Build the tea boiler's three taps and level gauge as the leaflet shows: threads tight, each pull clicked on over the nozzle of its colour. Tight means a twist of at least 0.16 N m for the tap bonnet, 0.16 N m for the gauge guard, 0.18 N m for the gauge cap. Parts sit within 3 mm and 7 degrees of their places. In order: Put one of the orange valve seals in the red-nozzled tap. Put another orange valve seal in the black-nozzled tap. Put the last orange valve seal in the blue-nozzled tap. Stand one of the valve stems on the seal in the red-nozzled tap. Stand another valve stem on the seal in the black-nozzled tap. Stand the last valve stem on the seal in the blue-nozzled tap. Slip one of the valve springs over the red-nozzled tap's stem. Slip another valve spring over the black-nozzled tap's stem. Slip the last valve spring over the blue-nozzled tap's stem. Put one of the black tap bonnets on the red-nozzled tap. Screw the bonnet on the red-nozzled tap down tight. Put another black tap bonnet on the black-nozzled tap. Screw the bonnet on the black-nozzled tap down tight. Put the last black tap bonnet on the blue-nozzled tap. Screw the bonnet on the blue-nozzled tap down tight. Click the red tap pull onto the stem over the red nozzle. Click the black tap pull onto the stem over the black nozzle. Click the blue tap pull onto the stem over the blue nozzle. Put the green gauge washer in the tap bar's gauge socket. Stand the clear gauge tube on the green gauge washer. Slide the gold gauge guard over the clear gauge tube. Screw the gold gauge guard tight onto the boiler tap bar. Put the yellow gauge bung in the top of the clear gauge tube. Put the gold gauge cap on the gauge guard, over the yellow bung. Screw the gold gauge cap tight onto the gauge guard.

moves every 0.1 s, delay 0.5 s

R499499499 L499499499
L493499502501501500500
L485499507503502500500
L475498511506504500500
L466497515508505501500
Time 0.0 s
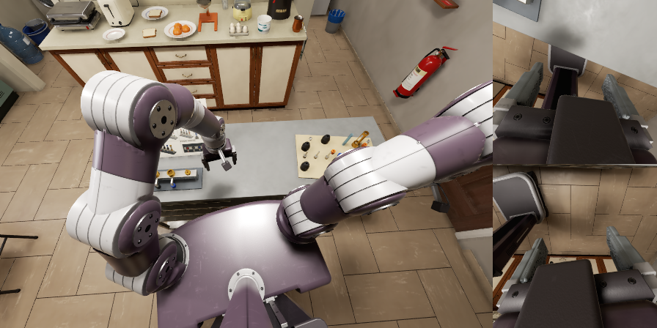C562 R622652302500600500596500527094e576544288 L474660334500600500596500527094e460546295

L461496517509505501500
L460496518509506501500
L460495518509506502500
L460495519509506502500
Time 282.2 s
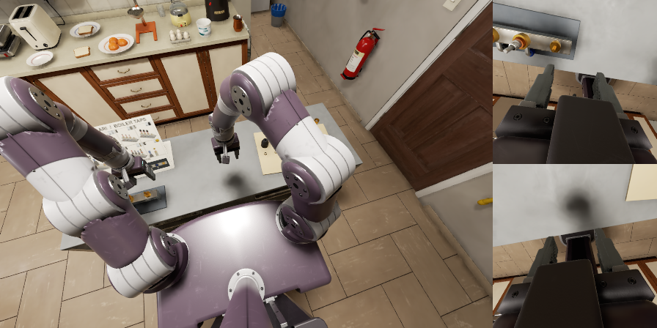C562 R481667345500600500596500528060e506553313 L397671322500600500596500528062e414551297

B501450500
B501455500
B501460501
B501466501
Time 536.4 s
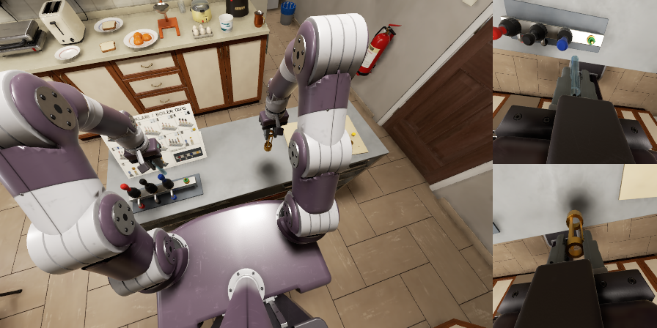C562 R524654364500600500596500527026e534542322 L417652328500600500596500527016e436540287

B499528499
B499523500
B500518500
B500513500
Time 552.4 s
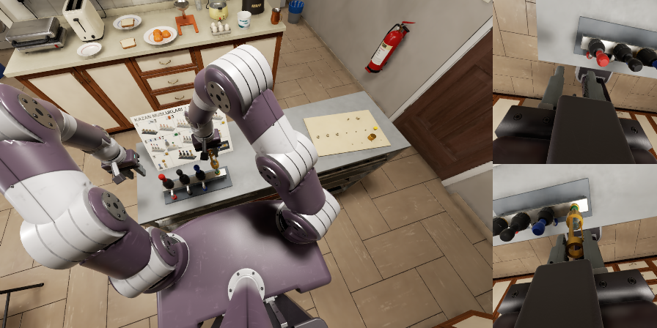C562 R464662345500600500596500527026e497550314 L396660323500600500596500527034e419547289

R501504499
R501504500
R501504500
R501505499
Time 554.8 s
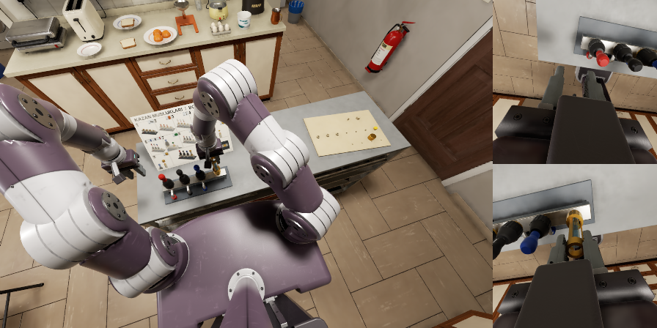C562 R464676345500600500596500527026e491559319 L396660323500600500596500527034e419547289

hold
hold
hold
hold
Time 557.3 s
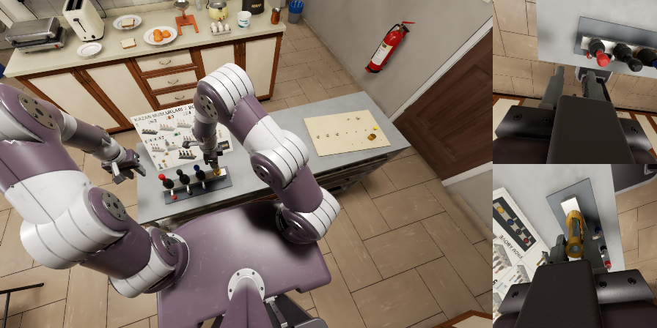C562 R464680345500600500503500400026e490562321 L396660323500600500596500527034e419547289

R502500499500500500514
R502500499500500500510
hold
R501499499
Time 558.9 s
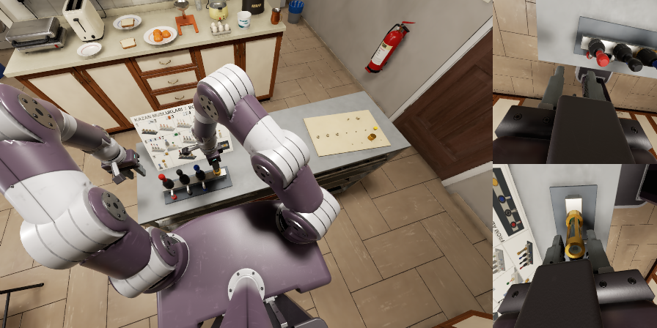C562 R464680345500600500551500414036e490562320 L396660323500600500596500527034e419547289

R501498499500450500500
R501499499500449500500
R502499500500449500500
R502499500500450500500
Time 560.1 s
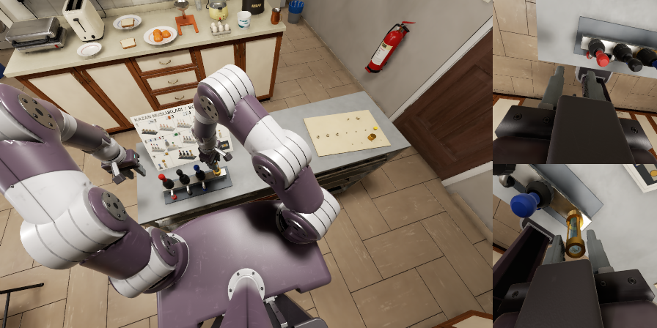C562 R465680345500600500529500596036e490562320 L396660323500600500596500527034e419547289

R502499500501449500500
R501500499501449500500
R501500499500450500500
R501499499500450500500
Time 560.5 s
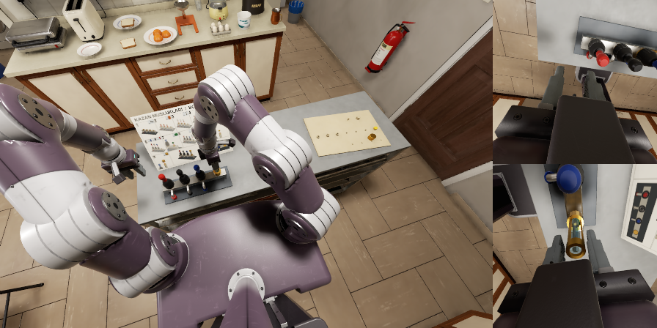C562 R464680345500600500454500589036e490562320 L396660323500600500596500527034e419547289

R501499500500450500500
R501499500500465500500
R501499499500486501500
R501499499500497501500
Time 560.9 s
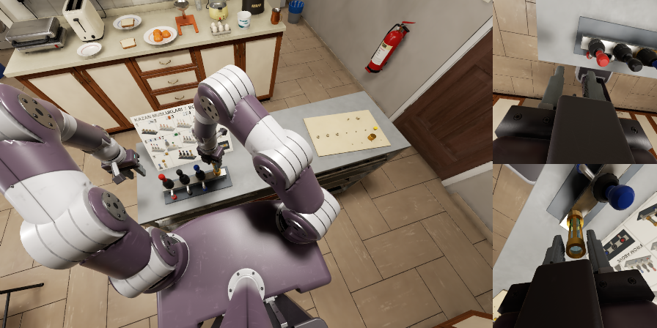C562 R464680345500600500405500531036e490563320 L396660323500600500596500527034e419547289

hold
hold
R501499499500501500496
hold
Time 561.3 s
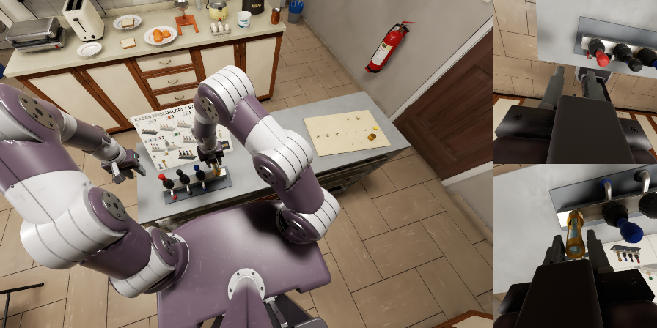C562 R464680345500600500404500472036e490563320 L396660323500600500596500527034e419547289

R501499499500500500496
hold
R502499500500500500496
hold
R501499500500500500496
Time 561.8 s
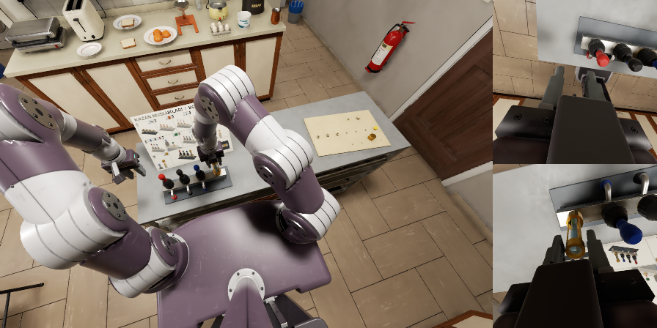C562 R464680345500600500404500472032e490563320 L396660323500600500596500527034e419547289

hold
R501499500501500501496
hold
R501499500500500500500
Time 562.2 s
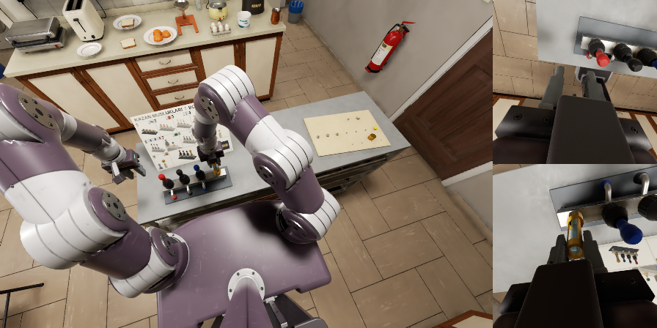C562 R464680345500600500404500472026e490563320 L396660323500600500596500527034e419547289

hold
hold
R501499500500505500500
R501500500500521500505
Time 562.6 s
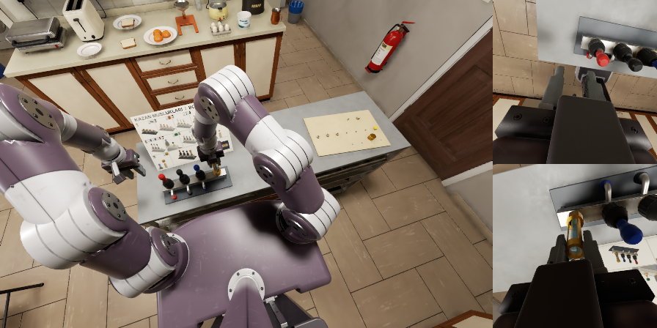C562 R464680345500600500404500472026e490563320 L396660323500600500596500527034e419547289

R501500500500535501500
R501501500500541501500
R501501500500542500500
R501500500500542500500
R502500500500542500500
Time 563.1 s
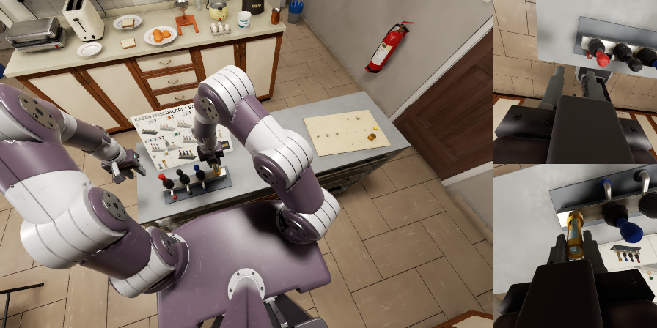C562 R464680345500600500402500479026e490563320 L396660323500600500596500527034e419547289

R502500500500542500500
R502500499500542500500
R502501499501542500500
R502500499501542500500
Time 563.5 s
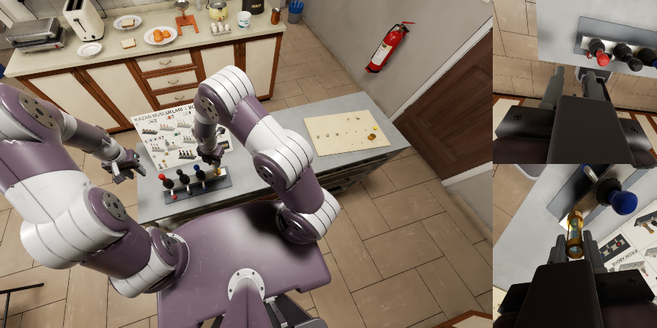C562 R464680345500600500408500539026e490563320 L396660323500600500596500527034e419547289

R502500499500542500500
R502501499500542500500
R502501499500542500500
R502500499500542500500
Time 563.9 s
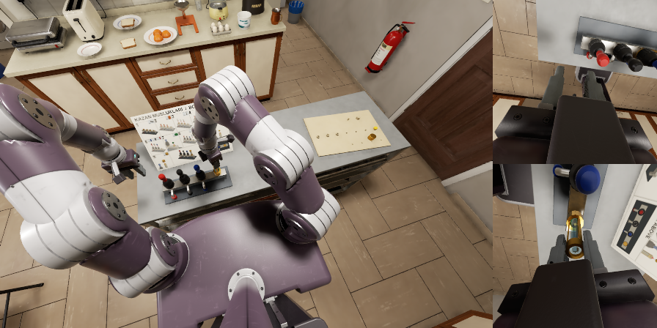C562 R464680345500600500449500586026e491563320 L396660323500600500596500527034e419547289

R502500499500541500500
R502500499500541500500
R502501499500542500500
R502500498500542500500
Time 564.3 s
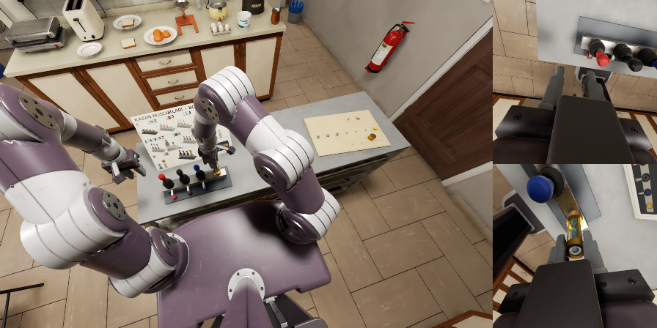C562 R464680345500600500510500599026e491563320 L396660323500600500596500527034e419547289

R502500498500542500500
R502500498500541500500
R502501498500541500500
R502500498500541500500
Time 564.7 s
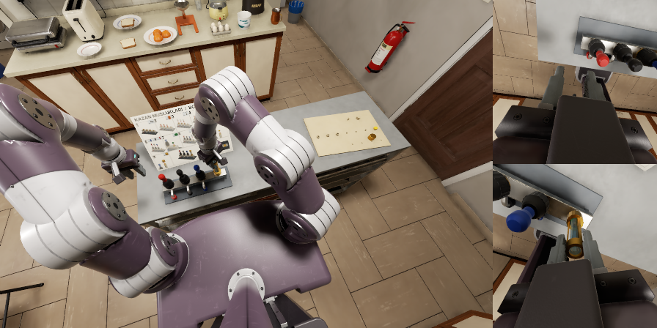C562 R464680345500600500567500574026e491563320 L396660323500600500596500527034e419547289

R502500498500541500500
R501500498500542499500
R501500498500542499500
R501500498500541500500
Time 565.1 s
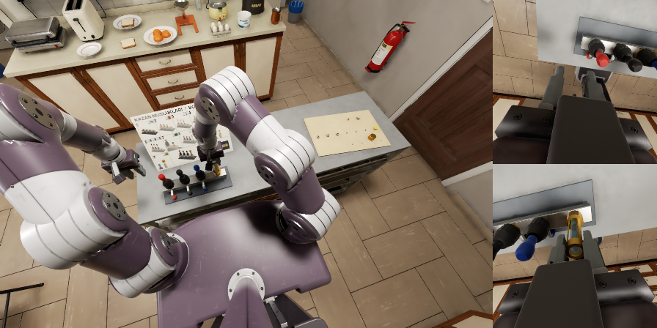C562 R465680345500600500598500520026e491563320 L396660323500600500596500527034e419547289

R501500498500541500500
R501500498500541500500
R501500498500541500500
R501500498500542500500
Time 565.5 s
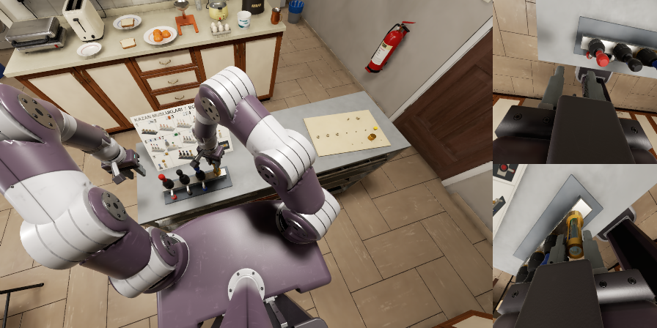C562 R464680345500600500590500457026e491563320 L396660323500600500596500527034e419547289

R501500498499542500500
R501500498499542500500
R501500499500541500500
R501500499499536500500
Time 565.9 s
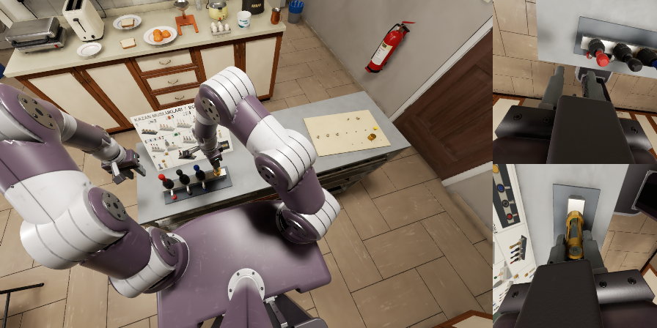C562 R464680345500600500548500412026e491563320 L396660323500600500596500527034e419547289

R501500499499520500500
R501500499500506500500
hold
hold
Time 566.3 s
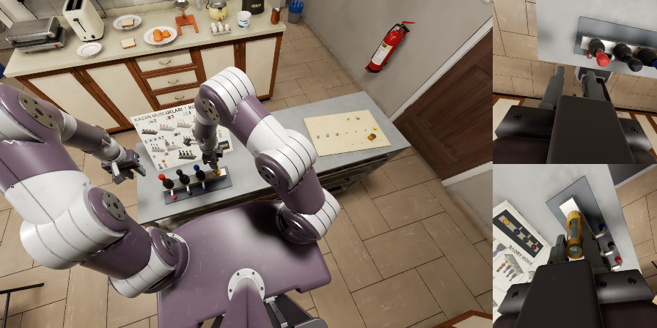C562 R464680345500600500486500401026e491563320 L396660323500600500596500527034e419547289

R501499499500500500514
R501499499500500500511
hold
hold
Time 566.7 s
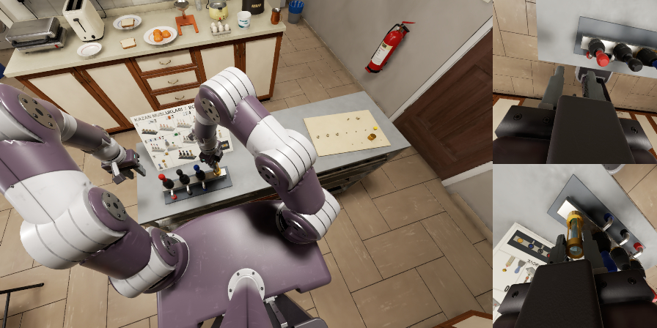C562 R464680345500600500461500408026e491563320 L396660323500600500596500527034e419547289

hold
hold
R501500499500494500500
R501500499500475500500
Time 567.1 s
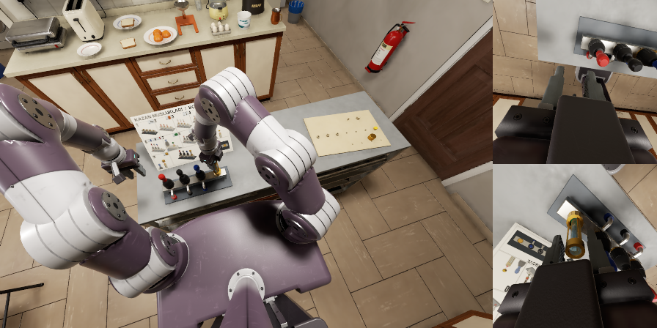C562 R464680345500600500461500408037e491563319 L396660323500600500596500527034e419547289

R501499499500457500500
R501499500500450500500
R501499500499449500500
R501499499499449500500
R501499499500450501500
R502499499500450501500
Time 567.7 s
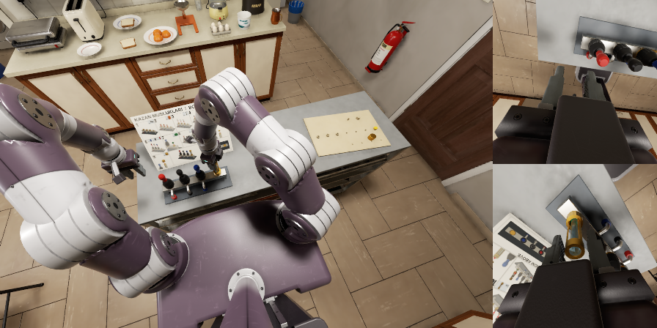C562 R464681345500600500486500401037e491563320 L396660323500600500596500527034e419547289

R502500499500449500500
R501500499500449500500
R501499499500450500500
R501499500500450500500
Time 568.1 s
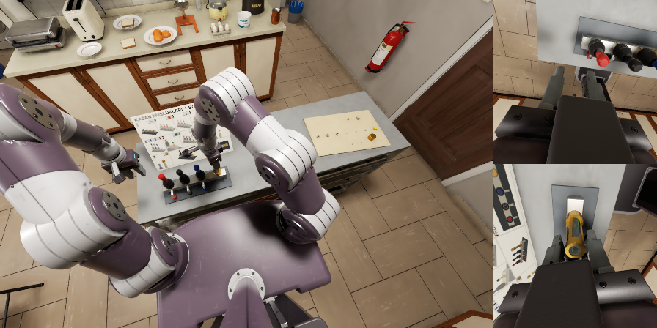C562 R464680345500600500559500419037e491564320 L396660323500600500596500527034e419547289

R501499500500450500500
R501499499500449500500
R501499499500449500500
R501499499500449500500
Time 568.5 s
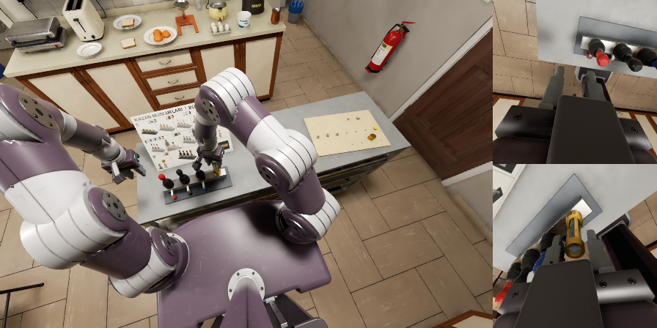C562 R465681345500600500599500484037e491564320 L396660323500600500596500527034e419547289

R502499499500450500500
R502499499500450500500
R501499499500450500500
R501499500500449500500
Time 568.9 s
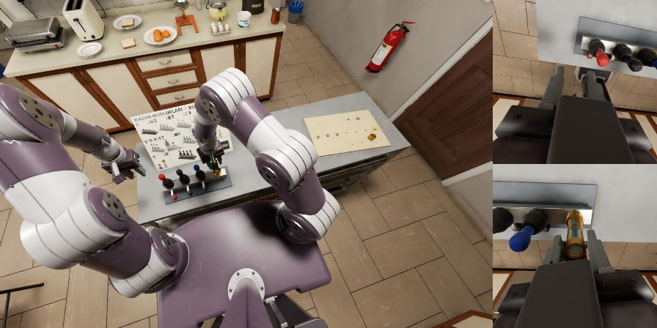C562 R464681345500600500582500557037e491564320 L396660323500600500596500527034e419547289

R501499500500449500500
R502499499500450501500
R501499499500450501500
R501499500501450500500
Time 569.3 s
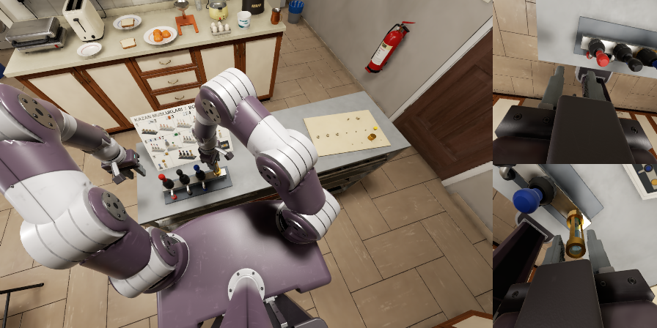C562 R464680345500600500520500598037e491564319 L396660323500600500596500527034e419547289

R501500500501449500500
R501499499500449500500
R501499499500450500500
R501499499500450500500
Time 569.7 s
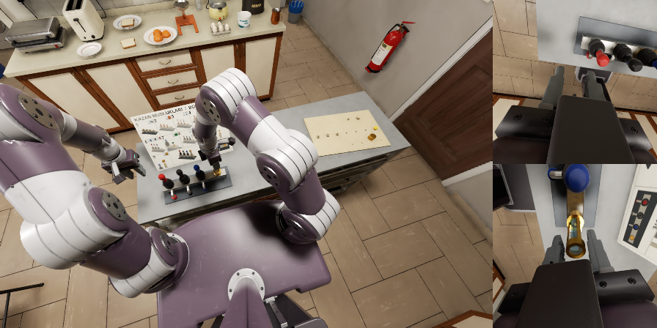C562 R464680345500600499446500584037e491564319 L396660323500600500596500527034e419547289

R502500499500456501500
R502499499500475501500
hold
hold
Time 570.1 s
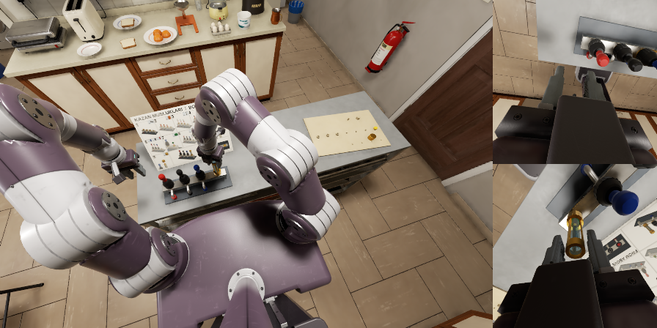C562 R464680345500600500402500522037e491564319 L396660323500600500596500527034e419547289

R501500499500500500496
hold
R501499500500500500496
hold
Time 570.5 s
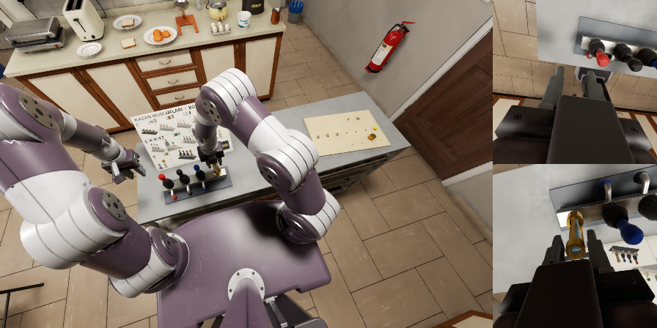C562 R464680345500600500404500471037e491564319 L396660323500600500596500527034e419547289

R501499499500501500496
hold
R501500499500500500496
hold
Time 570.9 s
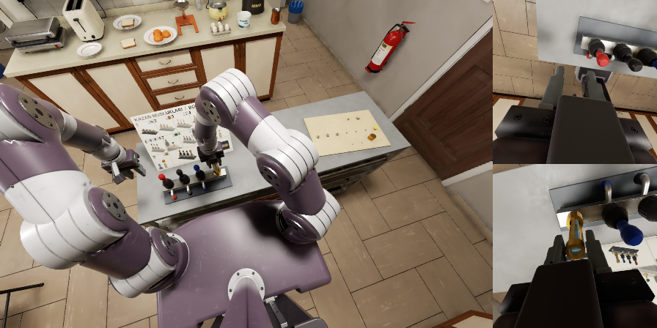C562 R464681345500600500404500471029e491564319 L396660323500600500596500527034e419547289

R501500499500500500496
hold
R501500499500500500505
hold
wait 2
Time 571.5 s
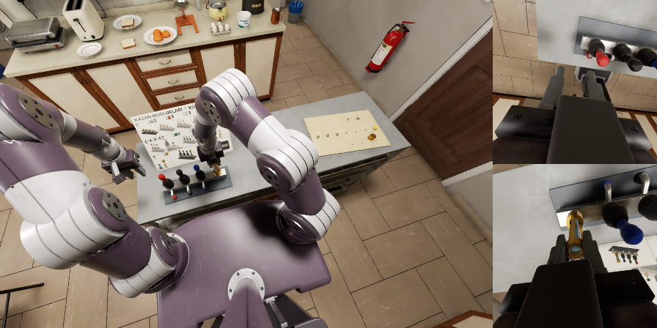C562 R464680345500600500404500472026e491564319 L396660323500600500596500527034e419547289

hold
R501500499500505500500
R501500499500521500500
R501500499500535500500
R501500499500541500500
R501500499500542500500
R501500499500542500500
R501500499500541500500
R501500499500541500500
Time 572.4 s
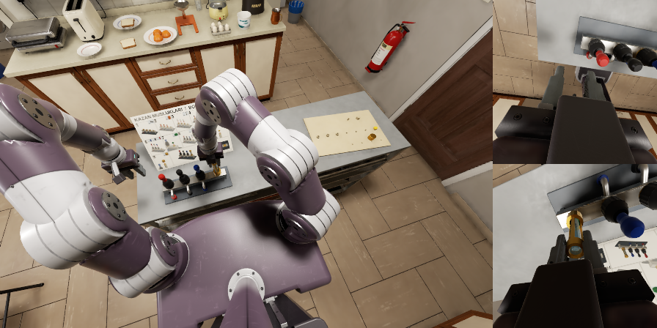C562 R464680345500600500400500493026e491564319 L396660323500600500596500527034e419547289

R501500499500542500500
R501500499500542500500
R501500499500541500500
R501500499500541500500
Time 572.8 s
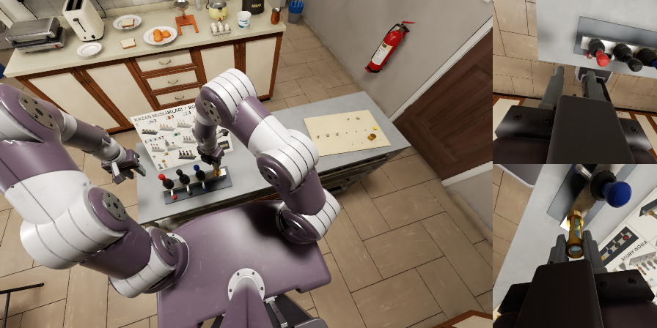C562 R464680345500600500416500554026e491564319 L396660323500600500596500527034e419547289

R501500499500542500500
R501500499500542500500
R501500499500541500500
R501500499500541500500
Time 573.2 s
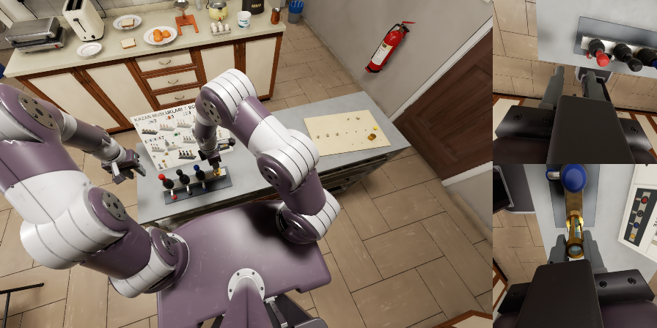C562 R464681345500600500464500593026e491564319 L396660323500600500596500527034e419547289

R501500499500541500500
R501500499500542500500
R501500499500542500500
R501500499500541500500
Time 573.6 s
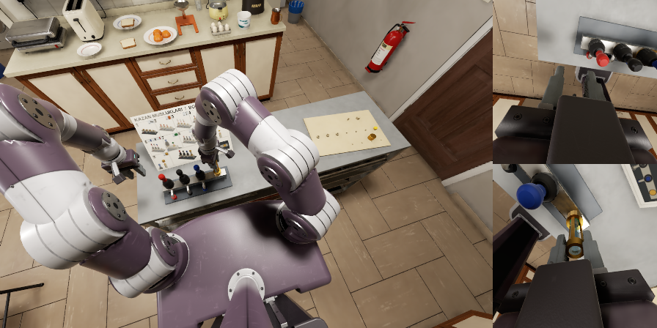C562 R464681345500600500526500596026e491564319 L396660323500600500596500527034e419547289

R501500499500541500500
R501499499500541501500
R501500499500542501500
R501500499500542501500
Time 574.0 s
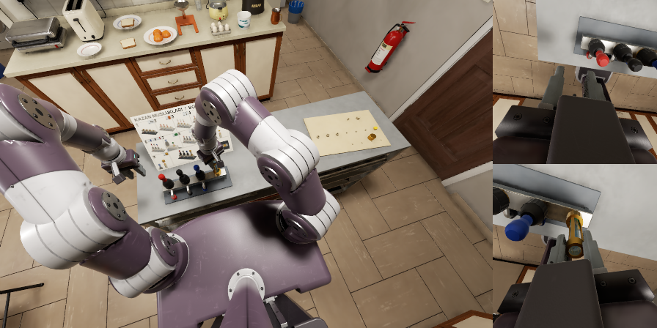C562 R464681345500600500578500562026e491564319 L396660323500600500596500527034e419547289

R501500499500541501500
R501500499500541501500
R501500499500542501500
R501500499500542500500
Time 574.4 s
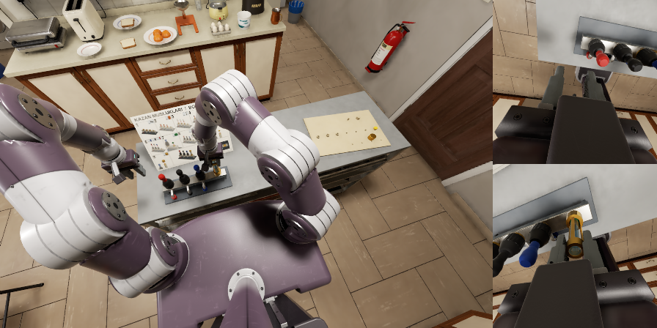C562 R465681345500600500600500504026e491564319 L396660323500600500596500527034e419547289

R501500499500542500500
R501500499500541500500
R501500499500541500500
R501500499500542500500
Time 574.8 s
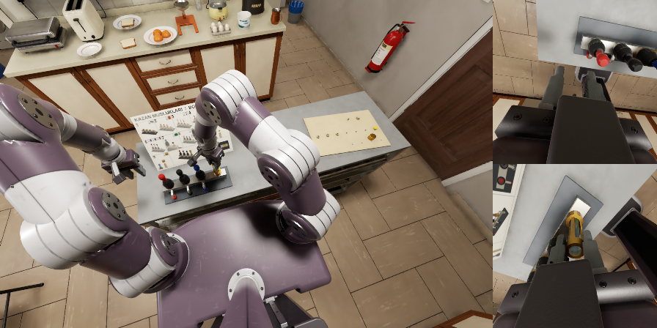C562 R465681345500600500583500444026e491564319 L396660323500600500596500527034e419547289

R501500499500542500500
R501500499501541500500
R501500499501536500500
R501500499500520500500
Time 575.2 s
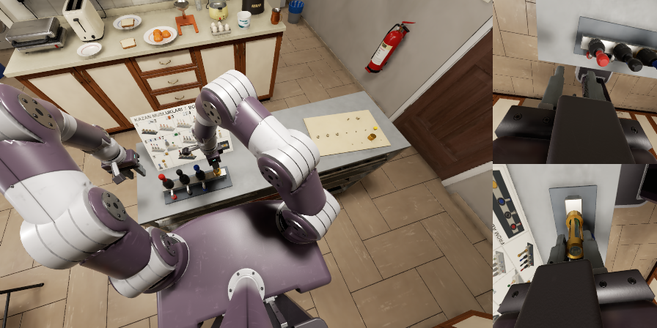C562 R464681345500600500533500406026e491564319 L396660323500600500596500527034e419547289

R501499499500506500500
hold
hold
R501499499500500500514
